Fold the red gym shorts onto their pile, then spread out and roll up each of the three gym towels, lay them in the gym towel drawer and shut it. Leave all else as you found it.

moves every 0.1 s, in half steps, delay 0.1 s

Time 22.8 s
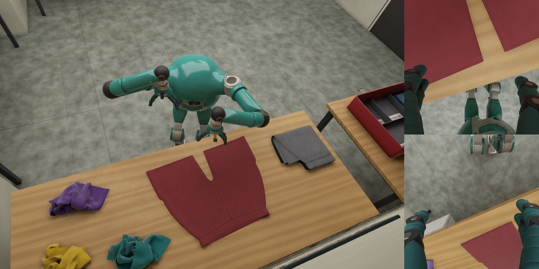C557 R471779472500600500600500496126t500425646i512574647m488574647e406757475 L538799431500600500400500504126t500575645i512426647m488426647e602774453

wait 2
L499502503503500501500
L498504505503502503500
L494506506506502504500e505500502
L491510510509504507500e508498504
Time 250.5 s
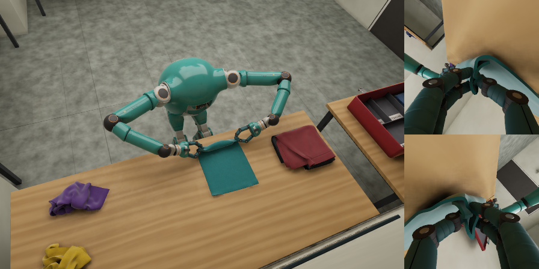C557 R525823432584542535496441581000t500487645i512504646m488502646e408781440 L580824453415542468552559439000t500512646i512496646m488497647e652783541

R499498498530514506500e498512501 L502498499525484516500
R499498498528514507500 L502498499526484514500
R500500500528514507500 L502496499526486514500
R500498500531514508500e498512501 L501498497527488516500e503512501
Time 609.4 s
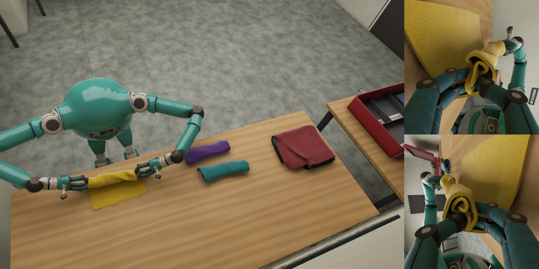C557 R384821375589538524466592479000t500492643i512509645m488508645e265782391 L440821390411538475461408501000t500507642i512491645m488493645e516797475

R502500499530512513500 L503500501532486506500
R500502500529512511500 L503502501532486506500
R499500498529512511500 L503502501532484506500
R501500497530512513500 L501500502532484506500
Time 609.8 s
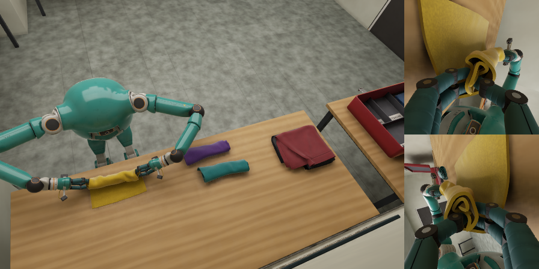C557 R384821375588540525458591504000t500492643i512509645m488508645e266782391 L440821390412540475466409475000t500507642i512491645m488493645e516795476

R501502497529512511500 L501500504532486506500
R499502498529514511500 L501500502532486506500
R499502498528514513500 L501504502530484506500
R501504497526514514500 L503504501529484504500
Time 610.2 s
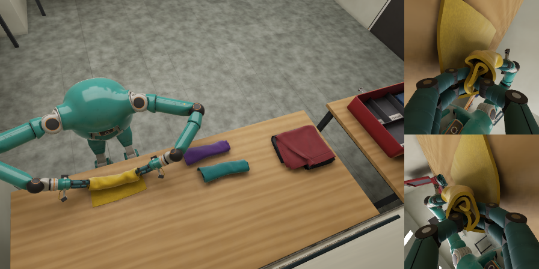C557 R384822374587542526452583528000t500492643i512509645m488508645e266782390 L440821390413542475474417451000t500507642i512491645m488493645e516792476

R501506497524514515500 L503506501529484502500
R499506498524514515500 L501506502528484501500
R500506500524514515500 L501506502529484502500
R502504499524514515500 L503506501529484502500
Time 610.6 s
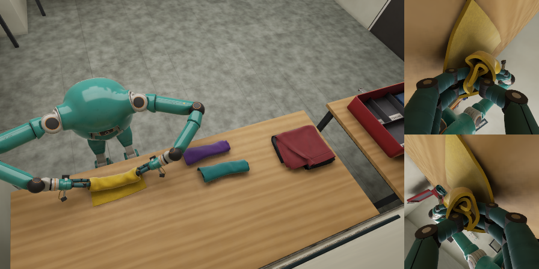C557 R385823374585546525448571548000t500492643i512508645m488508645e267782389 L440823391415546473483429431000t500507642i512491645m488493645e516790476

R501504497524514515500 L502506499529484502500
R499506496524514515500 L502504499529482502500
R499506498524514513500 L501504502527484503500
R502506499524514513500e509482495 L501504502526484501500
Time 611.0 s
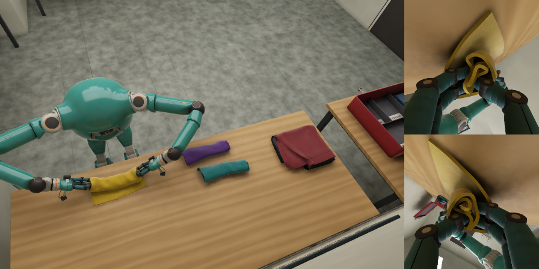C557 R385824374583550525447555565000t500492643i512508645m488508645e268781388 L440824390417550473494445417000t500507642i512491645m488493645e516788476

R502504499519512512500e515464495 L501504502524488502500e498476494
R499502498516510509500e514458497 L503504501520490501500e494466494
R499502498515508507500e514462497 L500504500515490501500e494460494
R499502498511506507500e512468498 L500502500513492502500e494462494
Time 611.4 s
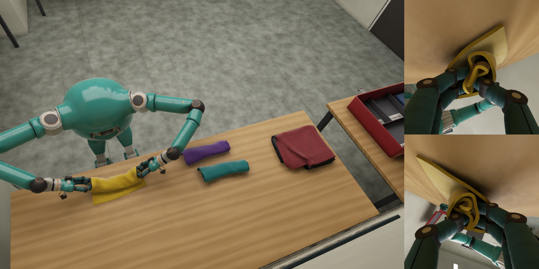C557 R385825374581553526449540577000t500492643i512508645m488508645e271776386 L441825391419553474504460408000t500507642i512491645m488493645e515783475

R497502499506504504500 L503500501
R498502501
R498502501501500502500
hold
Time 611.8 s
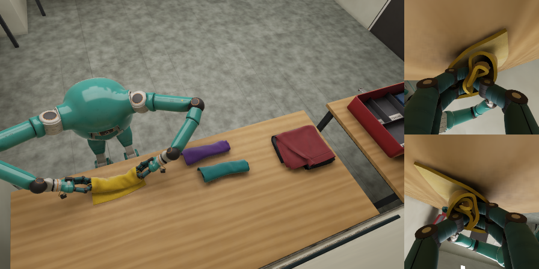C557 R385825373580554526451534580000t500492643i512508645m488508645e272772386 L440825391420554474507466406000t500507642i512491645m488493645e515779474

hold
Rt500520488i500484492m500484492 Lt500481489i500517492m500516492
R497502499498500501500t500508495i500495497m500495497 L500502500499500498500t500493496i500506496m500504497
R497502499498498501500t500490501i500510501m500510501 Lt500511502i500491501m500489501
R500502500497498499500t500481503i500517502m500518502 L503502501497502499500t500520503i500484501m500481502
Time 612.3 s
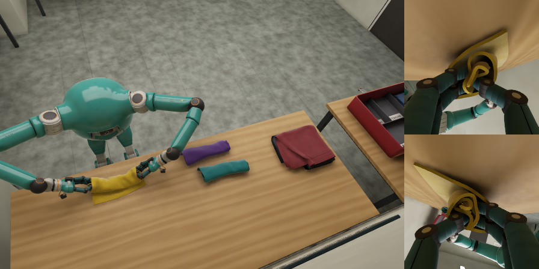C557 R385826373580554526451534580000t500492643i512509645m488508645e273772386 L440826391420554474507466406000t500507642i512491645m488493645e515779474

R500502500t500479503i500517501m500519502 Lt500521503i500484501m500480502
R500502500498498501500i500512501 Lt500516501i500487500m500485501
R500502500498498501500t500493500i500505500m500506500 L498500501497500499500t500506500i500495500m500494500
Ri500501500m500503500 Lt500501500m500499500
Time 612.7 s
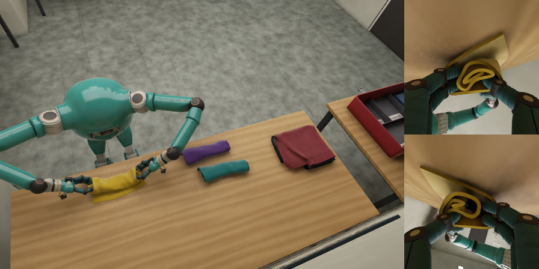C557 R385826373580554526450536579035t500473645i512526646m488525647e273772386 L441826391420554474506465407036t500527645i512474647m488474647e515779474

R501502502t500499500i500499500 L500502500i500501500m500501500
R500502500497498499500t500503500i500497500m500498500 L500502500499502498500t500491498i500507499m500507499
R500502500t500509498i500493499m500493499 Lt500483495i500513497m500513497
R500500500500500500500t500515496i500490497m500489497 Lt500482494i500514496m500514496
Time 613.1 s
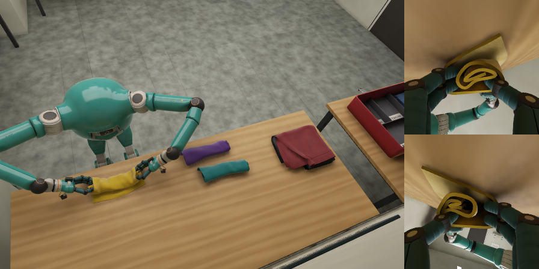C557 R385827373580555526449537578037t500472645i512526646m488526646e273772386 L441826391420555474505463407036t500527645i512474646m488474646e515779474

Rt500512497i500491498m500490498 Lt500490498i500509498m500509498
Rt500505499i500495499m500495499 Lt500499501i500503500m500503500
Rt500500501i500499501m500499501 Lt500503503i500500502m500500502
Rt500498502 Lt500504503i500499502m500498502
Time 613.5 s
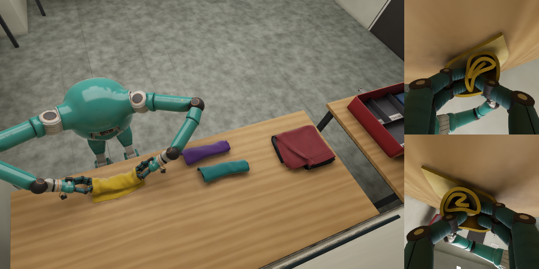C557 R385827373580555526449537578014t500485642i512517644m488516644e273772386 L441826391421555474505463407009t500512641i512486644m488487643e515779474

Rt500497502i500501501m500501501
hold
R497500499t500498501m500501501 L504500501t500502501
R492500496i500501501 L509500501m500499501
R488498496 L511500502
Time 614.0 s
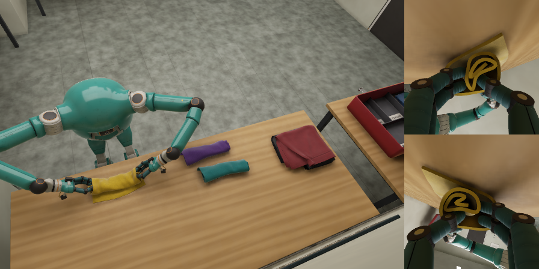C557 R385827373580555526449537578019t500482644i512518646m488517646e273772386 L441826391421555474505463407015t500516644i512484646m488485645e515779474

R486498497 L512500504499500503500i500499501
R486498497 L512500504
R485500495 L512498504
R485500495t500499500 L512498504
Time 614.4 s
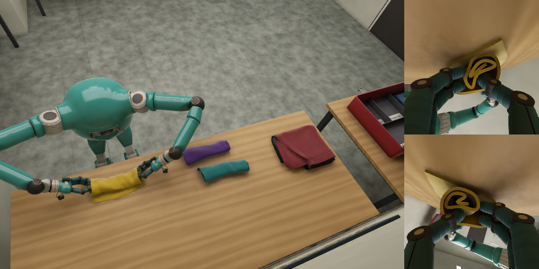C557 R382826372580555526449537578020t500481645i512519646m488518646e271772388 L444826392420554474505463407016t500517645i512483647m488484646e515779476

R486498497 L512498504
R490498497 L510500503
hold
hold
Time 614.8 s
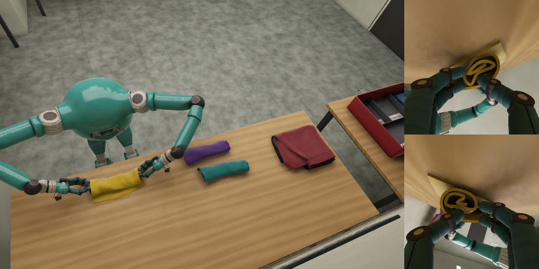C557 R379826372580555526449537578020t500480645i512519646m488518646e269772389 L446826392420554474505463407016t500517645i512483647m488484646e515779478

L500500500
hold
R496498499 L505498502
R488496496 L512496504499502498500
R483496493497498499500t500496501i500504500m500505500 L519494506497502499500
R481496494t500492501i500507500m500508500 L520494508497502499500t500501501
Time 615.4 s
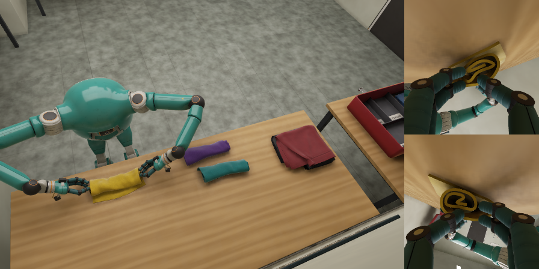C557 R378826371580555526449537578021t500480645i512519646m488518646e268772390 L447826393420554474505463407016t500517645i512483647m488484646e515778478

R505500502500502500500i500507500 L495502498502500499500t500509501i500492500m500491500
R514502503503502501500 Lt500510501i500491500m500490501
Lm500491500
Lt500504500
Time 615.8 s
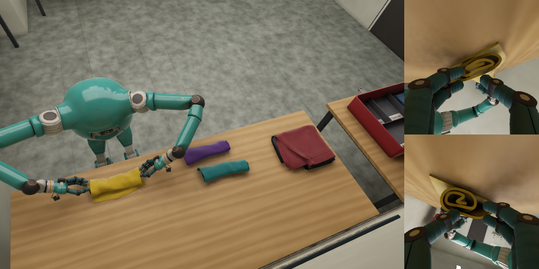C557 R378825371580555526449537578035t500473646i512525647m488525646e268772390 L448825393420555474504463407028t500523646i512478647m488478647e515779478

hold
hold
R490500497497500499500 L508500505498500501500
R479498495497498499500 L519498510496502501500
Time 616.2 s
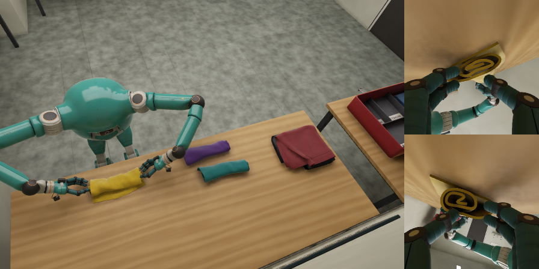C557 R378825371580555527449537578036t500473646i512526647m488526646e268772390 L448825393420555474504463407036t500527646i512474647m488474646e515779478

R477496495497498499500 L524494513496502499500
R478494493495496498500 L522492509495502498500
R483482493485490495500 L517482505485508495500
R490470495476484492500 L511470502476516492500
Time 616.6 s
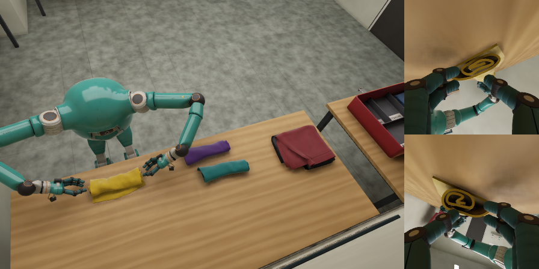C557 R373825370580554527448540576036t500473646i512526647m488526646e266772393 L452824395420554474503460409036t500527646i512474647m488474646e515778482

R494464496471480491500 L509466501471520491500
R494464496471482491500 L506466500473520491500
R497478497481488494500 L504480499483512495500
hold
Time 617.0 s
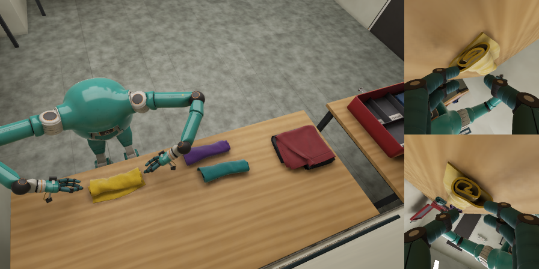C557 R371817369580554526442557559036t500473646i512526647m488526646e264772396 L454817395420554474488443419036t500527646i512474647m488474646e515777484

L500500500500500500500
hold
hold
R500500500468478488500t500496500i500504500m500505500 L500500500466524489500t500504500i500496500m500496500
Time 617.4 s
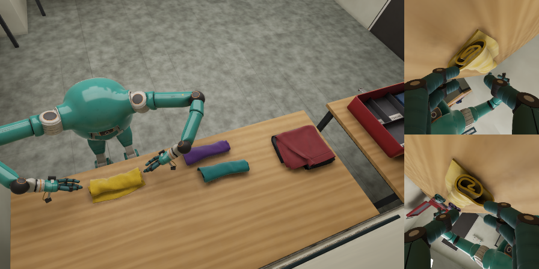C557 R371817369580555526441559556036t500473646i512526647m488526646e264772396 L454817395420554474487441420036t500527646i512474647m488474646e515776484

R502500499432454478500t500488500i500513500m500513500 L499500498432546478500t500512500i500487500m500488500
R501500497420446473500t500480500i500521500m500521500 L501500497420554473500t500520500i500480500m500480500
R501502497420444473500t500477500i500524500m500523500 L501498497420556473500t500523500i500476500m500477500
R501500497418444474500i500517500 L499498498418556472500e500504494
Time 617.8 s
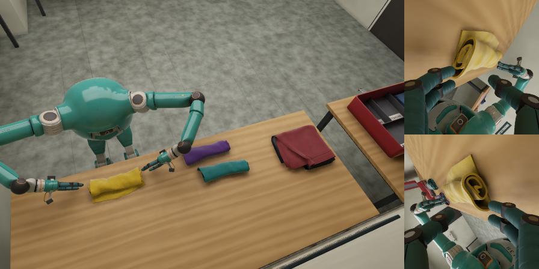C557 R371817369580554526441580512056t500463646i512536647m488536647e264772395 L454816395420554474460420456056t500537646i512464647m488464647e515778484

R502500499420446473500 L499500498418554474500
R500500500422446473500 L500500500420554473500m500496500
R500502500425448474500 L500500500425552474500
R500500500425450476500 L500500500427550475500
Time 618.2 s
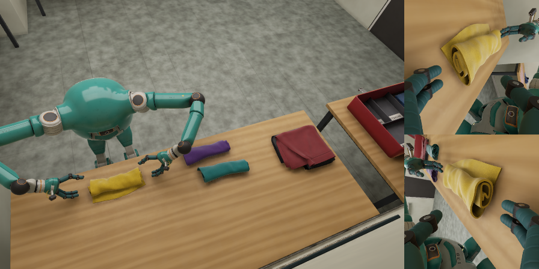C557 R371817368580554526467576443089t500446646i512552647m488552646e265772395 L454816395420554474440425527089t500553646i512447647m488448647e516779483

R500500500427450475500 L500502500427550475500e500500500
R500500500425450476500 L500502500425552476500
R500500500430452476500 L498500501430548476500
R502504499447464483500 L498504501449536482500
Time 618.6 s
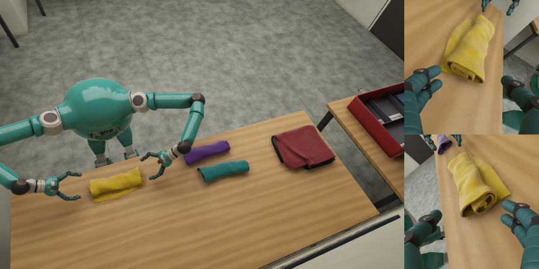C557 R372817368580555526507534406089t500446646i512553647m488552646e265772395 L454816395420555474451467581089t500554646i512447647m488447647e516780483

R502508499467478491500 L497506499468524488500
R503510501477484495500 L497510499478516491500
R503510501479486495500 L497510499480514492500
R503506501488492496500 L498506501487508494500
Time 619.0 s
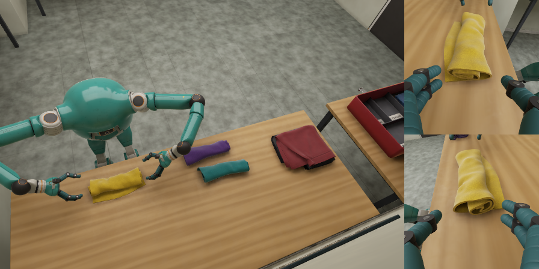C557 R372819368579556526529503404089t500446646i512553647m488552646e265773394 L454818395421555475468497595089t500554646i512447647m488447647e516781483

R503502501496496499500
L500500500500500500500
R500500500
Rt500506500i500497500m500495501 L500498500498502501500t500494500i500503500m500504500
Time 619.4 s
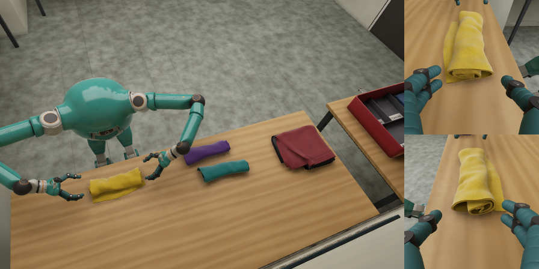C557 R372820368579556526533497406089t500446646i512553647m488552646e265773394 L453818395421556474471503596089t500554646i512447647m488447647e516782483

R498494501488492496500i500496500m500495501 L499496498488508496500i500504500
R499490503471482491500i500496500m500495500 L501494497473518491500m500505500
R501494502447464483500t500498500i500501500m500501500 L502494499450536484500i500504500
R500498500427448475500t500506500i500495500m500495500 L500498500428552477500t500496500i500505500m500505500
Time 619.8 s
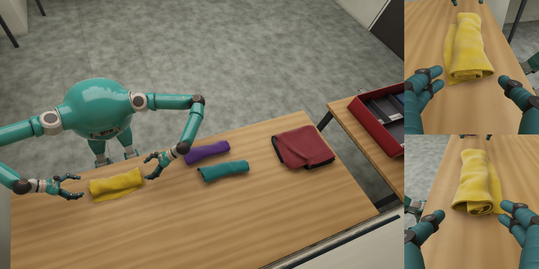C557 R372818368579556525539486409080t500451646i512550647m488548647e265773394 L453818395421556474478514597081t500548646i512450647m488451647e516782483

R500500500418440472500t500499500i500498500m500499500 L500500500418558472500t500501500i500502500m500501500
R500500500416440473500t500506500i500494500m500494500 L500500500415560471500t500495500i500506500m500506500e502510499
R500500500416440473500t500517498i500485499m500486499 L498500501413560472500t500484498i500514499m500514499
R500500500415440471500t500499500i500500499m500501500 L500502500414560474500t500501500i500499500m500499500
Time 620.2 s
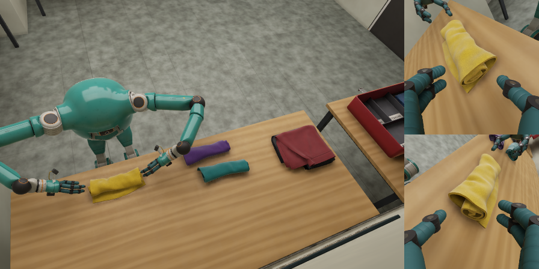C557 R373818368579556525561434455076t500453646i512547647m488546647e265773394 L454817395421556474523565572076t500547646i512454647m488454647e516785482

R500502500413438472500i500504500 L500502500415562471500e501512497
R500500500413440472500i500508500 L500500500415560471500
R500500500415440471500 L500498500415560471500
R500500500416440473500 L500500500416560473500
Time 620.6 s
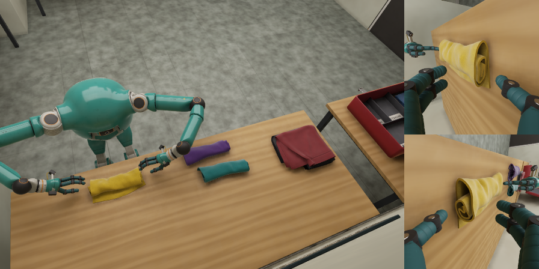C557 R373818368579556525548418532075t500453646i512546647m488545647e265773394 L454818395421556474557582502075t500546646i512454647m488455647e517787482

R500500500416440473500 L500500500416560473500e500514500
R500500500413438472500 L500500500413560472500
R500500500418442474500 L500498500418558474500
R502502499428448477500 L499504498427552475500e500520494
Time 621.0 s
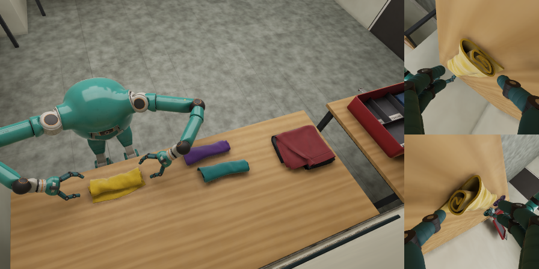C557 R373817368579556526505453588077t500452646i512547646m488546647e265773394 L454818395421556474556547432077t500548646i512453647m488453647e517791482

R508506493446462481500 L498508488445538482500
R514512486464474488500 L498512482464526488500
R511510490481486494500 L499510485483514495500
R505504496 L500504494495504498500
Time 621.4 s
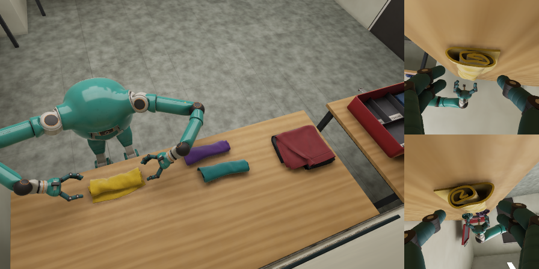C557 R374819367579556526472494596077t500452646i512547646m488546647e266775392 L454819392421556475534506406077t500548646i512453647m488453647e517797479

hold
hold
R517500505t500501499i500499500 L485502495t500503500i500498500m500498500
R533498509 L471502489
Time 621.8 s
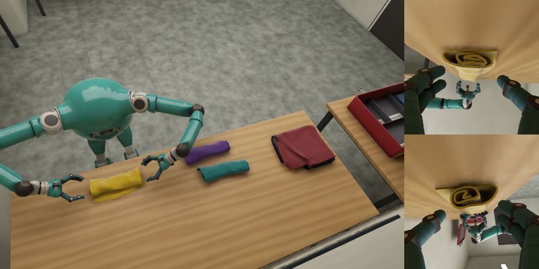C557 R375820367579556526470497595077t500452646i512547646m488546647e266775391 L453820392421556475532503405077t500548646i512453647m488453647e516797479

R542496510t500501500 L466502487m500498500
R541496508 L466502487
R539498509499502498500 L466500487499498503500
R538500510 L467502486
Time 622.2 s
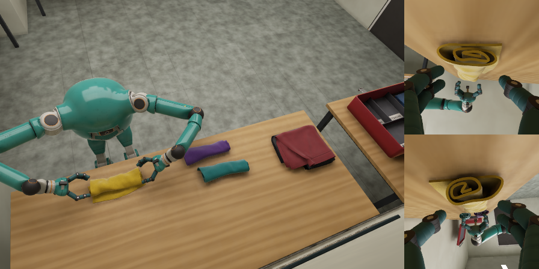C557 R383819369578556526470497595076t500453646i512546646m488546647e270777387 L447820389421556475532503405082t500550646i512452647m488452647e516800474

R524506506 L478508491
R510514503 L492514496
R502520499 L497518499502498499500e501498502
R500522500503500501500 L498518501
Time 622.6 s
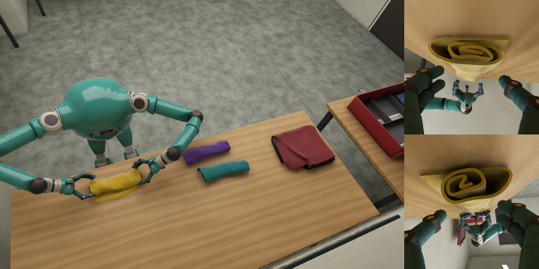C557 R388820370579555526471497596076t500453646i512546646m488546647e273779384 L442822387421555474533503406082t500550646i512451647m488451647e515802471

R500522500 L500518500
R501522502 L500518500
R501522502500502500500 L499518498
R501520502 L498516501
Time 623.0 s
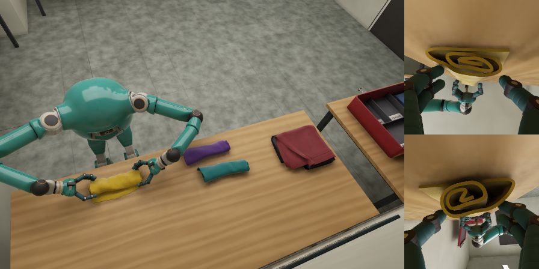C557 R388825370579556526471496596076t500453646i512546646m488546647e273780383 L442826387421556474534504406082t500550646i512451647m488451647e515803471

R500512500 L498510501503500501500
hold
L500500500500500500500
hold
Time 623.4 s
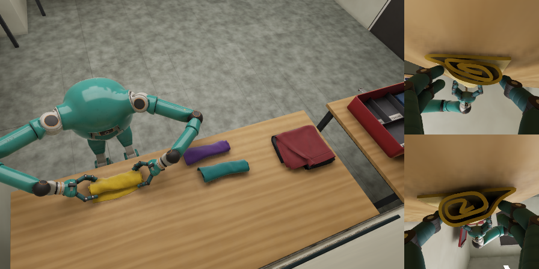C557 R388828370579556526472496596076t500453646i512546646m488546647e274781383 L441828387421555474534505406082t500550646i512451647m488451647e515804471

Rt500503500i500496500m500496500 Lt500495500i500504500m500504500
Rt500511500i500488500m500489500 Lt500487500i500511500m500512500
R500498500i500488500m500489500 Li500511500
R500498500503500501500t500511500i500488500m500488500 Li500512500m500512500
R502498499t500512500i500488500m500488500 L501498497500498500500t500492500i500512500m500512500
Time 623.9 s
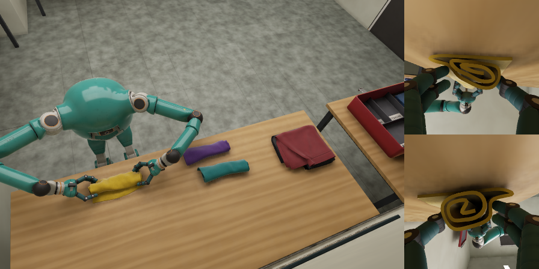C557 R388828370579556526472496596057t500462646i512536647m488537647e273781383 L441828387421555474534504406061t500539646i512460647m488461647e515804471

Rt500512500i500488500m500488500 Lt500489500i500512500m500512500
R500498500t500506499i500496500m500495499 Lt500488500i500513500m500512500
Rt500517495i500487497m500486497 L498498501502500499500t500492500i500506500m500506500
Rt500527489i500479493m500478493 Lt500493499i500506499m500505499
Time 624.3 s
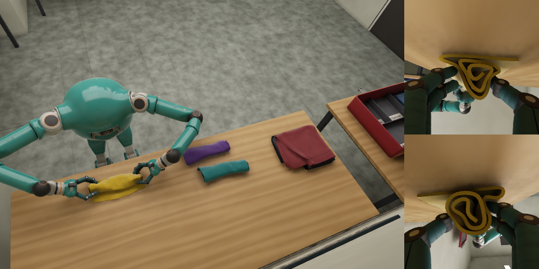C557 R389827370579556526472495596036t500473645i512526647m488526647e274781382 L442828387421555474535505406038t500528646i512473647m488474647e515804471

R500500500501500502500t500528488i500476492m500477492 L500500500t500492498i500506499m500505499
R500498500t500519492i500482494m500483494 Lt500482494i500515496m500514496
Rt500512496i500489497m500490497 Lt500475489i500521493m500520493
Rt500506499i500494500m500495500 Lt500482492i500516494m500515495
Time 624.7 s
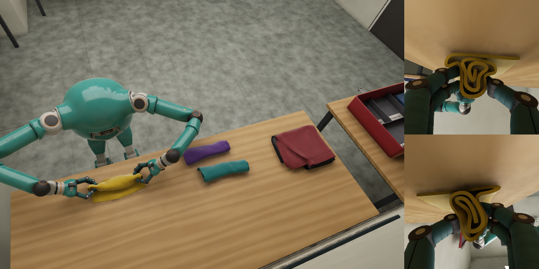C557 R389827370578556526472494596010t500488641i512515644m488514644e274781382 L441827387421556474535505406019t500517643i512480646m488482645e515804471

Rt500502500i500497500m500497500 Lt500491498i500509498m500509498
Rt500501500i500497500m500498500 L502500499t500498500i500505499m500505499
Rt500500501i500498500m500499500 Lt500500501i500503500m500503500
Rt500499501i500499500 Lt500500501m500503500
Rt500499501i500499500m500500501 Lt500501501i500502500m500502500
Lt500501501m500502500
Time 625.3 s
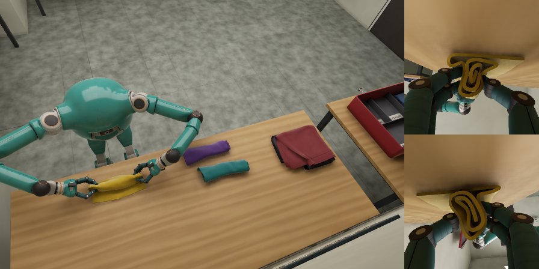C557 R389827370578556526472494596015t500484644i512517646m488516646e274781382 L441827387421556474535505406016t500516644i512482646m488483646e515804471

Rt500499500i500499500 Li500502500
Lt500501501m500501500
Ri500499500
Rt500501500
R501498502506504500500t500509498i500493498m500494498 L498498501503496503500t500491497i500508497m500508497
R499496503513508500500t500518493i500485495m500486495 L499494503509492507500t500481492i500516494m500516494
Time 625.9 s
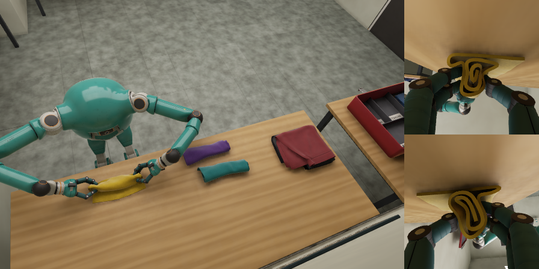C557 R389827370579556526472494596017t500482645i512517646m488516646e274781382 L441827387421556474535506406019t500518645i512481647m488483647e515804471

R499492503515510499500t500527486i500478490m500479490 L499492503514490510500t500472485i500523490m500523490
R499490503517510500500t500526486i500478490m500479490 L499490503514490510500
R497492503522512503500m500480491e496488506 L499490503519488510500t500476487i500521491m500520491
R498496501527516505500 L499494503524486513500
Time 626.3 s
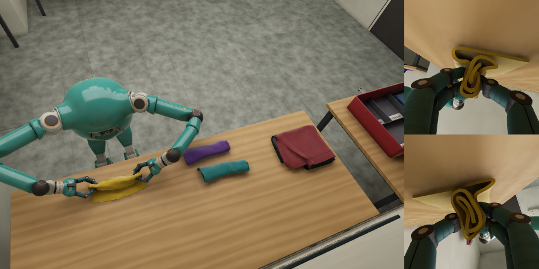C557 R388825371580553527480482596008t500487644i512513645m488512645e273781383 L441825387420553473541517410009t500512643i512485645m488487646e515803472

R500494500530516506500 L501496502528484513500e501492504
R498496501532516506500 L501496502529482515500
R498496501532516506500 L501496502529482515500
R498498501532516507500 L501496504531484514500
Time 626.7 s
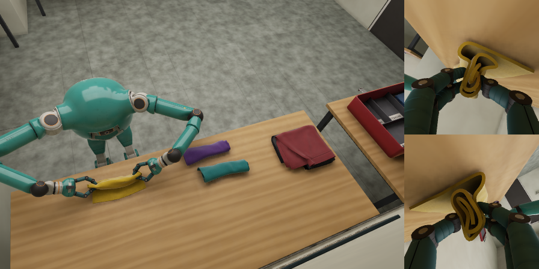C557 R388824371582550529492460591008t500487644i512513645m488512645e273779383 L441824388417550474548539422008t500512643i512486645m488487646e515802473

R498496501532516507500 L501494502531484514500
R498496501532516507500 L501496502529482515500e502486506
R496496501532516506500 L501496502528482513500
R498494501532516506500 L501494502530482513500
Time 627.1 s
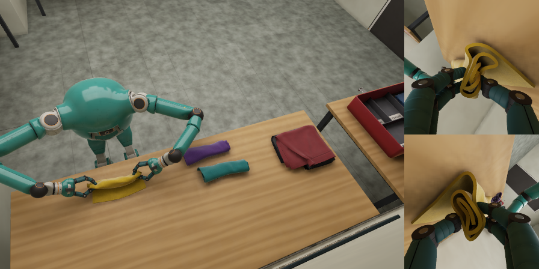C557 R388823371583547531505439579007t500488644i512512645m488512645e273779383 L441824389415547474552560439008t500512643i512486645m488487646e515800473

R498494501532518507500 L501496502531484514500
R498496501532518507500 L501496504529484515500m500520490
R497496499532516506500 L501496504529482515500
R496496499532516506500 L501496502529482515500
